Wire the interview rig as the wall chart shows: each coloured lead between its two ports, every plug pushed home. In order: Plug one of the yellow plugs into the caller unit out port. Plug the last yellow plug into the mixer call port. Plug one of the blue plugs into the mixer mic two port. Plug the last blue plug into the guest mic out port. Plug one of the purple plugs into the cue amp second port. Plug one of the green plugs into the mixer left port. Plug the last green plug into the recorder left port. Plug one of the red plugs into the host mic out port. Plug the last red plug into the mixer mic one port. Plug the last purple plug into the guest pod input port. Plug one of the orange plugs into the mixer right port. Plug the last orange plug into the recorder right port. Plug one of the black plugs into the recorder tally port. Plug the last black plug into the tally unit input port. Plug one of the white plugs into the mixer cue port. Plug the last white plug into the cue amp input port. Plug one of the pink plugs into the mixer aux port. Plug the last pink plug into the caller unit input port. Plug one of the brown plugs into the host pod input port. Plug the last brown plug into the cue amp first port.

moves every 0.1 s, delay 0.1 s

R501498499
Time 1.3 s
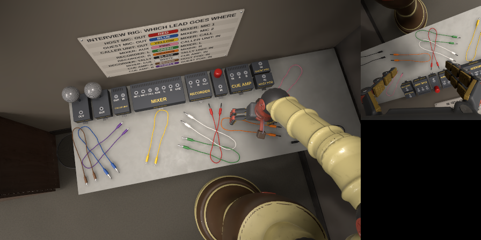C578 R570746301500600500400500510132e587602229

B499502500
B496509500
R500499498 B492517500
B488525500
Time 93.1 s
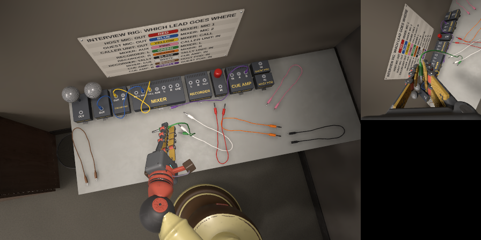C578 R489688283502555583548572451012e565632157

R481454508516496495500
R484484517512497490500
R489516526508499485500
R495539528505501482500
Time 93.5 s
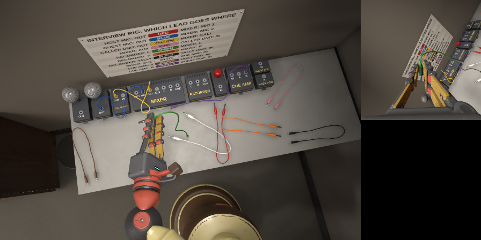C578 R482674287501540592557575467012e562631161

R500548523504501481500e465498529
R503551518503500481500e466500529
R504551516502499481500e465504531
R505552517502498481500e465508532
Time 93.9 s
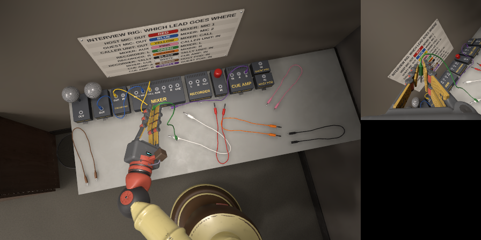C578 R479693298511532594575559471012e547631172

R505551518502497482500e465510534
R505551518502496483500e465512536
R504552518501496484500e465515538
R505553517501495485500e465519538
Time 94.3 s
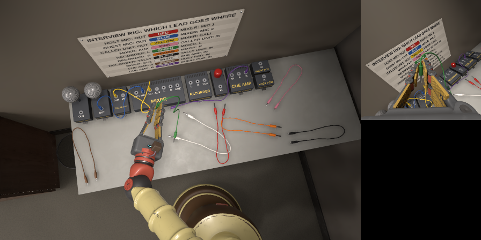C578 R481715307515525596589538476012e533634185

R505552516501495485500e468521539
R505552515501494487500e470523540
R504552516500494488500
R504552517500493489500
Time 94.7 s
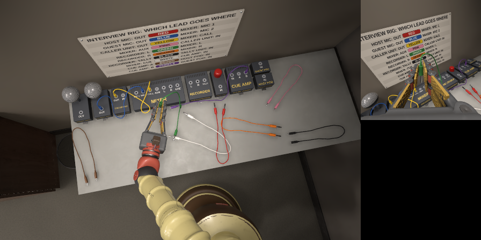C578 R481738315513520597597518484012e519643201

R503552518500493491500
R503551519500493493500
R503549522500493494500
R502545527501492495500
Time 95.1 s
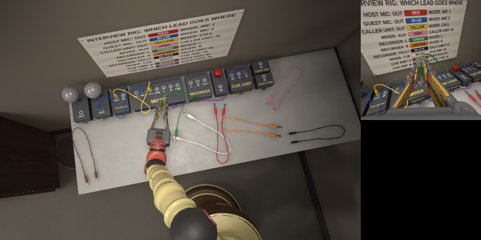C578 R482763324505518598600503495012e508659222

R500542533502493497500
R499534540504493499500
R499526543505493501500
R499519541506494502500
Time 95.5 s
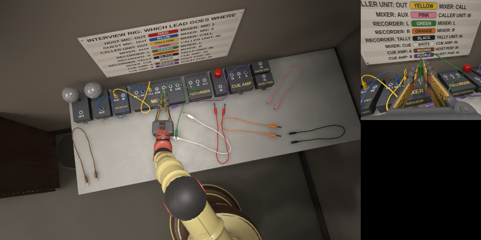C578 R480779338496514599600499504012e506672235

R499517536506494502500
R499518525
R501520515501498500500
R501516507
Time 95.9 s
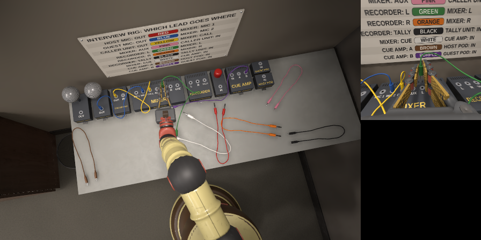C578 R479789354488507599599500512012e507689250

R501511503
R501504501
R501501499
hold
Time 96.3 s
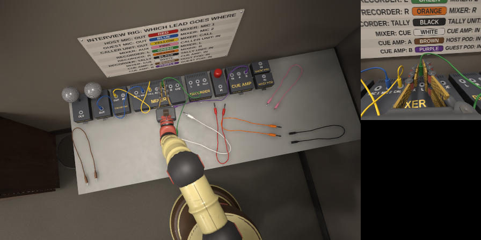C578 R479794356488507599599500512012e507692251

hold
hold
hold
hold
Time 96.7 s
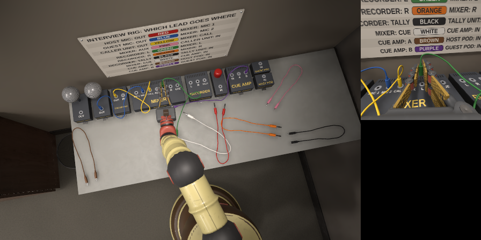C578 R479794356488507599599500512012e506692251

hold
hold
hold
hold
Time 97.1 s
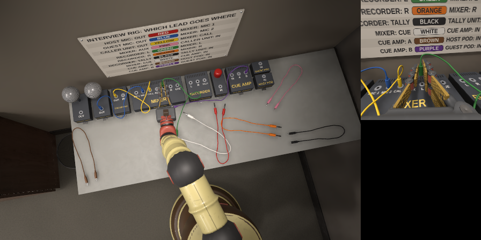C578 R479794356488507599599500512012e506692251

hold
R501498499
R501500499
R502502500
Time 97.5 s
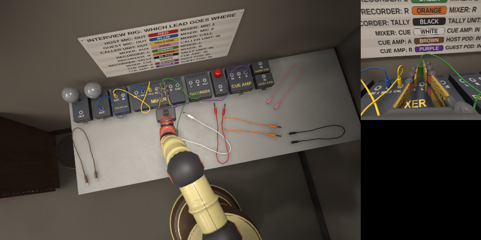C578 R479794356488507599599500512012e506692251

R502504500
R501504500
R501504499
R501503498
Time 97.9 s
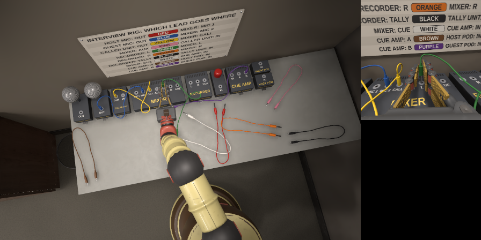C578 R479797356488507599599500512012e506694252

R501503498
R501505499
R501506498
R501504498
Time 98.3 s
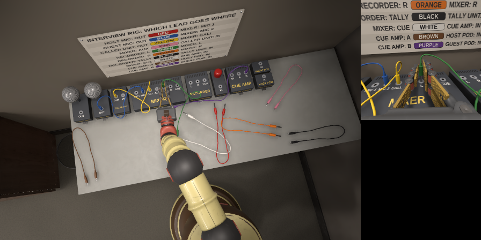C578 R479799356488507599599500512012e506697253

R501505497
R501506497
R501507497
R502506496
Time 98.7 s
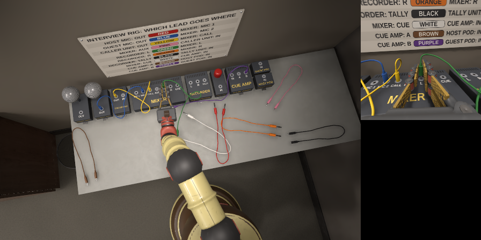C578 R479801356488506599599500512012e505699254

R502507496498500500500
R502509496497500500500
R502510495
R502512495
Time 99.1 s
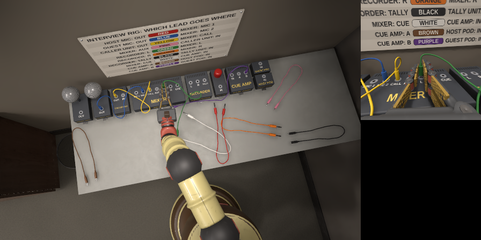C578 R479802356488505599599500512012e505700255

R502513495
R502512495
R502510495
hold
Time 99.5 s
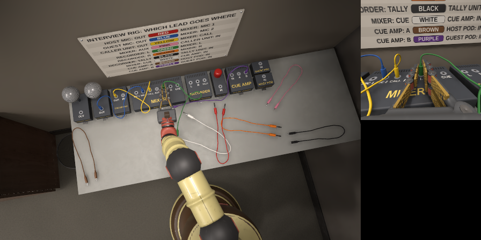C578 R479804356488505599599500512012e505702255

hold
hold
R502502496
R502497497
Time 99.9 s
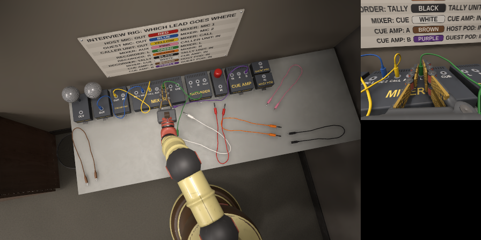C578 R479804356488505599599500512012e505703255

R501496497
hold
hold
hold
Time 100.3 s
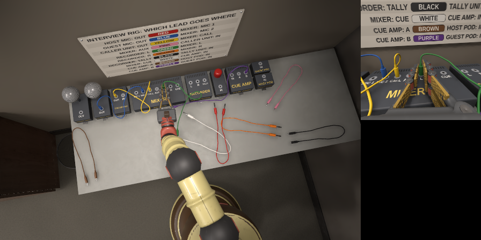C578 R479804356488508599599500512012e505700255

R501497498500500500500
hold
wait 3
R501498499
hold
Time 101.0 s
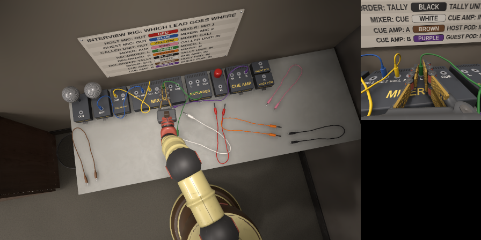C578 R479804356488507599599500512012e505701255

hold
hold
R501498499500500500514
R501498499500500500511
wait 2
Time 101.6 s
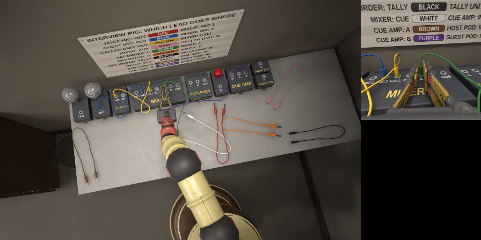C578 R479804356488507599599500512012e505701255

hold
hold
hold
hold
hold
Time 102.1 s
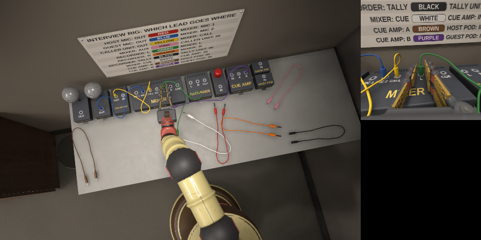C578 R479804356488508599599500512023e505701255

R502492484
R504486471499500500503
R504483470496503496500
R503484477493506491500
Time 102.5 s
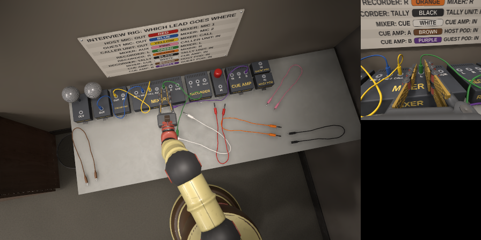C578 R480801348488509599599499512023e505697252

R503485484490508488500
R503486488488509488500
R503485488487510490500
R504485486485509491500
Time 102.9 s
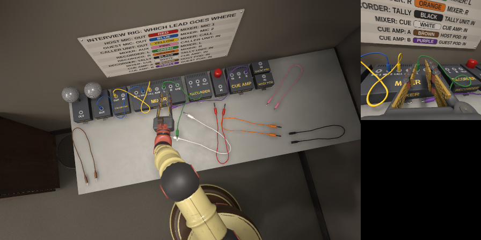C578 R481796342502524597599484502026e502683243

R504485484484508492500
R504485483483507494500
R504486481482507496500
R505487479481506498500
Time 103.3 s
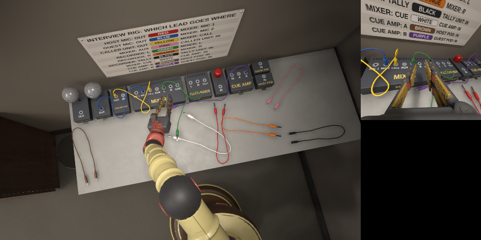C578 R483790335517545588596472496026e503669234

R506490477481505500500
R507492476481504502500
R508495474480503503500
R509497472480503504500
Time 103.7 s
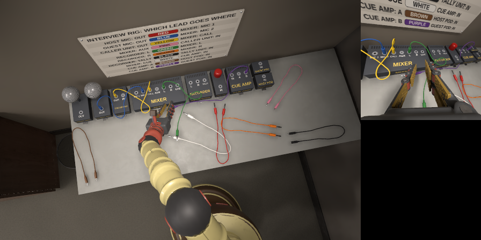C578 R486787326522567571596471497026e508658226

R510499470481503505500
R511501469481502505500
R511502467481502505500
R511503466481503504500
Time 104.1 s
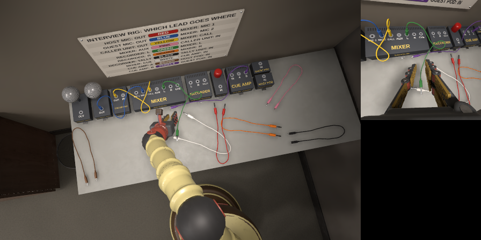C578 R490788313520585549597477501026e515649222

R511504468481503504500
R511506471480503505500
R510509475481503507500
R508512478482504507500
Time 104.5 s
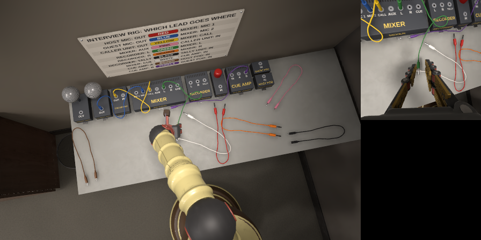C578 R495790300516596523599483502026e520646222

R505513483483503507500
R502512488485503508500
R501511492489503508500
R501509496491502507500
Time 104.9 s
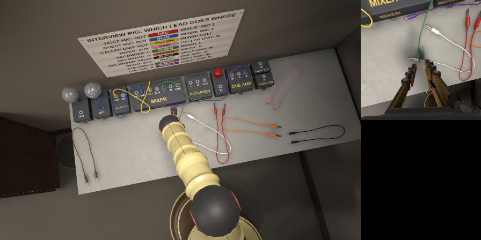C578 R497796294506600500600494500026e522649228

R500508497494501505500
R500508498496501503500
hold
R501500499
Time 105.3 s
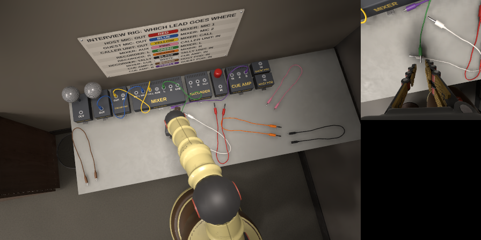C578 R496801293500600492600500499026e523652234

hold
hold
R502505507
R502512515
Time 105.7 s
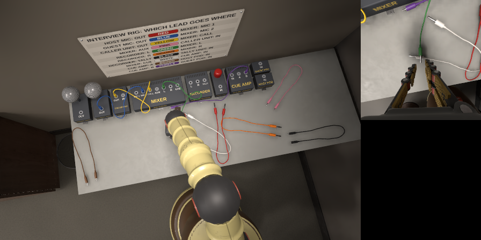C578 R497801293500600492600500499026e524653234

R502519519
R501521520
R501521514
R500519508
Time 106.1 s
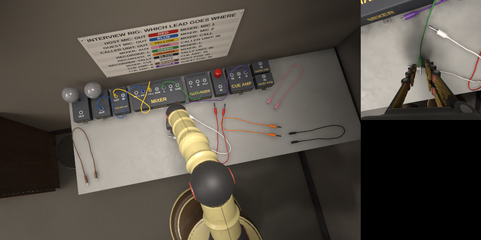C578 R497810302500600491600500499026e522660242

R501516503
R501512501
R501508499
R501504499
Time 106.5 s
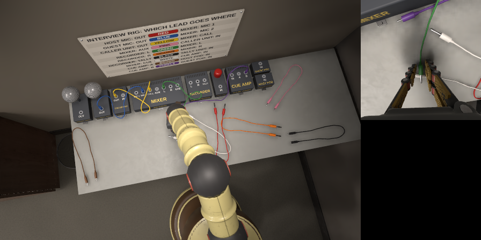C578 R497817304500600491600500499026e521665247

R501501499
hold
hold
R500501499500500500474
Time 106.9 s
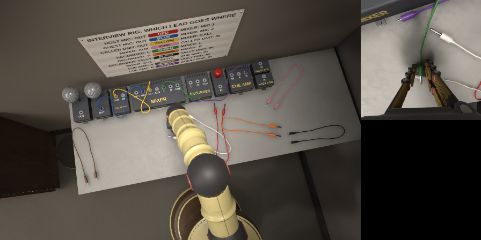C578 R497818304500600492600500498026e520666248

hold
hold
hold
hold
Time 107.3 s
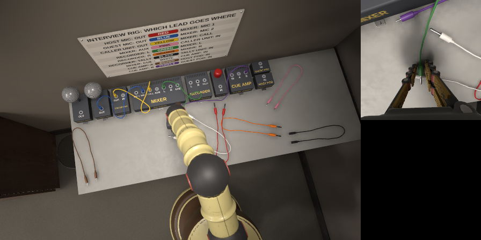C578 R497818304501600492600499498021e520666248

R500500498
hold
hold
hold
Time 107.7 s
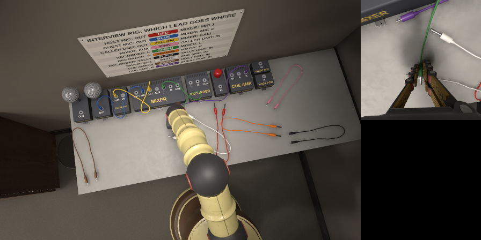C578 R497818304501600492600499498012e520666248

hold
hold
hold
R501499498499500500515
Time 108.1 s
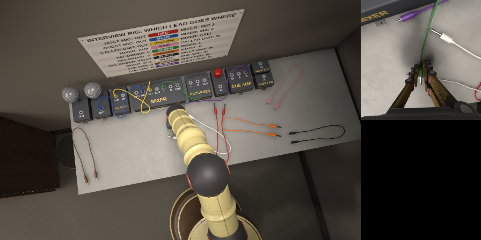C578 R497818304500600492600499498012e520666248

R501499498499500500508
hold
hold
hold
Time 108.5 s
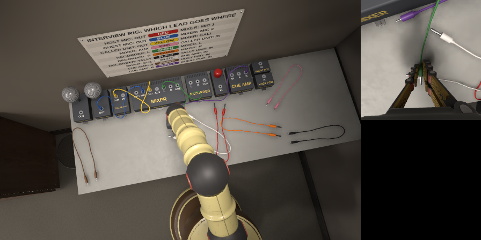C578 R497818304501600492600499498013e520666248

R501500498
R501499497
R501498493
R501498492
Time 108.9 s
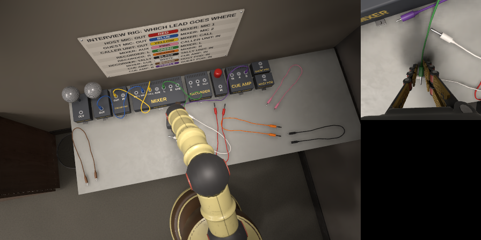C578 R497818304501600492600499498019e520666248

R500500495
hold
hold
hold
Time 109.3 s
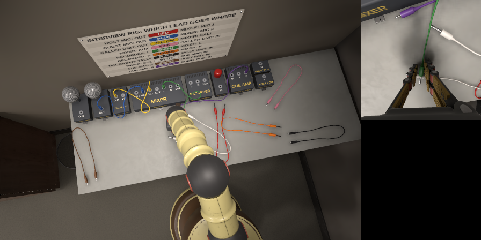C578 R497818302501600492600499498020e520665247

hold
R500500499500500501480
hold
hold
hold
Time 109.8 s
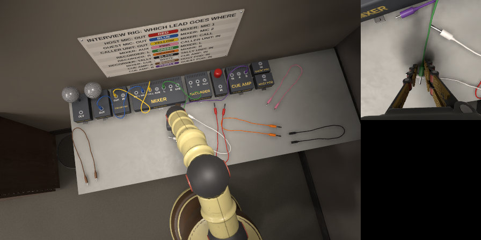C578 R497818302501600492600499498020e520665247

hold
hold
hold
hold
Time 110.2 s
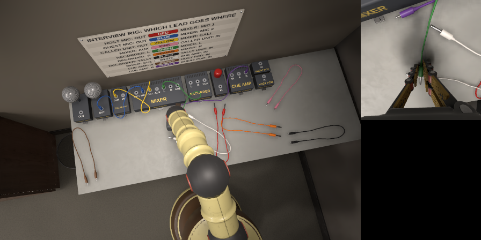C578 R497818302501600492600499498013e520665247

hold
hold
hold
hold
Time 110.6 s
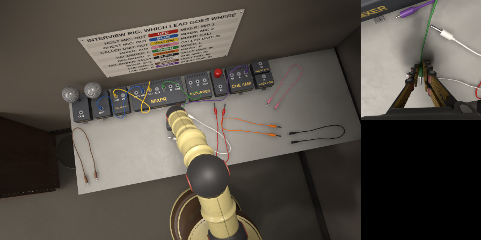C578 R497818302501600492600499498012e520665247

R501498499500500500500
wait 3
R501498499500500500515
R501498499500500500508
hold
hold
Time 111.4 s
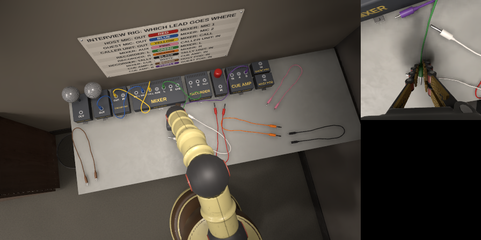C578 R497818302501600492600499498012e520665247

hold
hold
R501499498
R501498497
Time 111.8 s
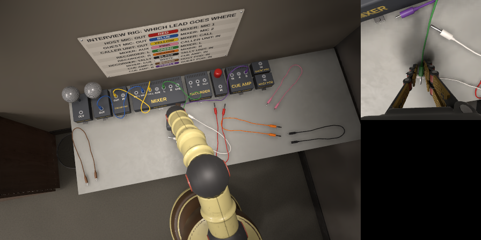C578 R497818302501600492600499498019e520665247

R501498495
R500499496
R500500498
hold
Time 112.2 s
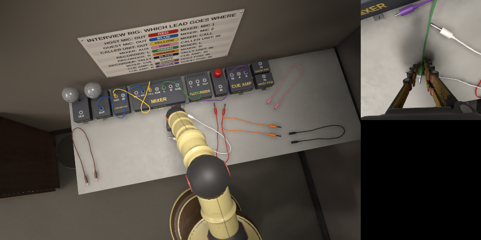C578 R497818301501600492600499498020e520665247

hold
R501500499500500501480
hold
hold
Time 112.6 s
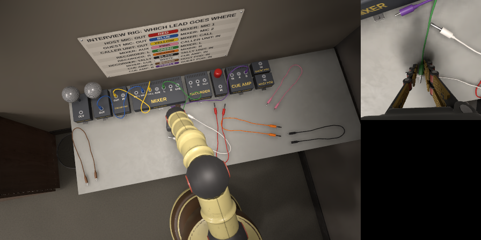C578 R497818301501600492600499498020e520665247

hold
hold
R500500499
hold
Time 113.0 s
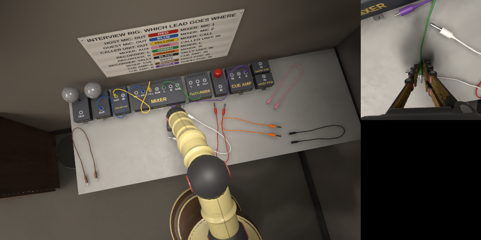C578 R497818301500600492600499498013e520665247

hold
hold
hold
hold
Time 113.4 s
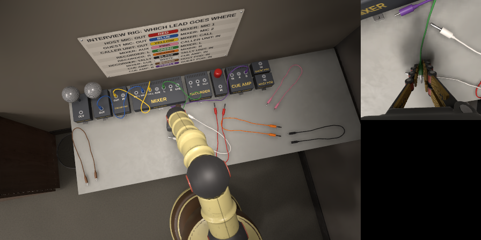C578 R497818301500600492600499498012e520665247

hold
R500485499
R500469498
R501453499
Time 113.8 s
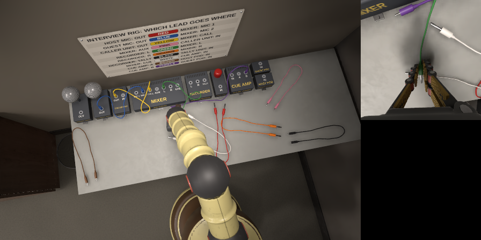C578 R496814301500600492600500498012e521661243

R502447499
R502448502502500498500
R503453504504499496500
R502459505509498494500
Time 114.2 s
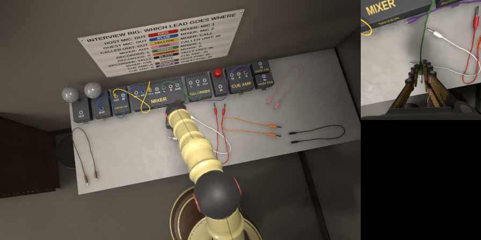C578 R497796301501600494600499498012e524653235

R503464505514498492500
R503466503516498491500
R503465504517499492500
R503465505518499494500
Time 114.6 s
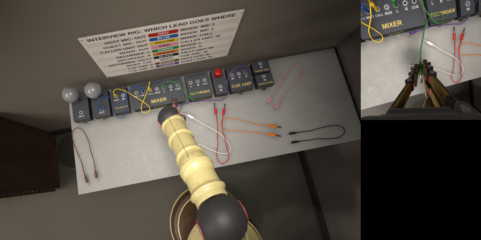C578 R498778304512598515599488500012e526642218

R503465506519498495500
R504463507519498496500
R504460508519499498500
R507459511519500499500
